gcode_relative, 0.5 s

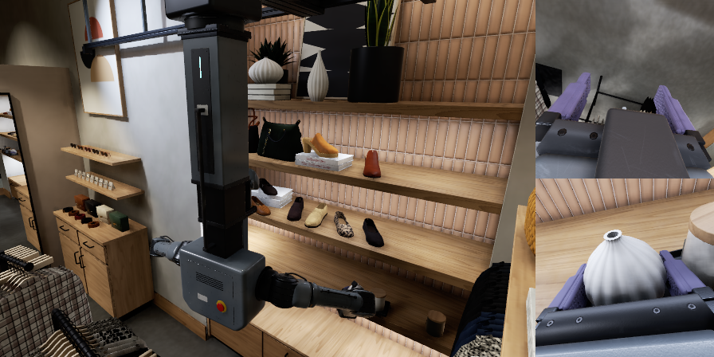R 705 -350 48, 96 -6 -26, -7 -100 0, 94. L 314 341 -8, 0 0 -100, 0 -100 0, 94. Base. Camera -852 -729 1131, 82 51 -27, 53 -85 0

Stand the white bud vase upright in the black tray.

T1 G91 G1 X-3.7 Y0.2 Z5.6
